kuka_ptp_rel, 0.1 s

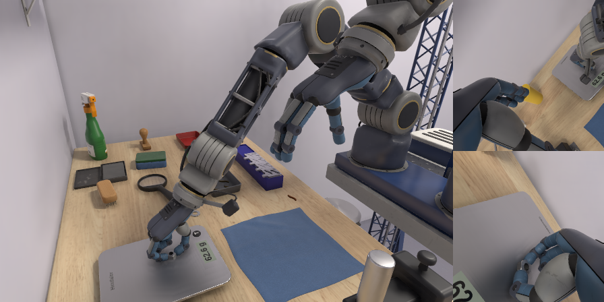R joints -2 50 8 90 -45 4 39, 832 -37 16, 0 0 -100, 98 17 0, 6, tips 15 25 90, 15 50 92, 5 38 53, -9 36 48. L joints -2 1 0 115 -3 27 5, 652 107 286, 0 0 -100, -100 0 0, 81, tips 13 10 103, 18 -89 104, 3 -89 105, -11 -90 102. Torso joints 580. Camera 892 395 436, -35 -84 -42, -93 38 1

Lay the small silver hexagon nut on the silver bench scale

R: GRIP(0.0)
R: SET_thumb({thumb_x 0.0, thumb_y -3.0, thumb_z 1.0})
R: SET_index({index_x -1.0, index_y 3.6, index_z 1.3})
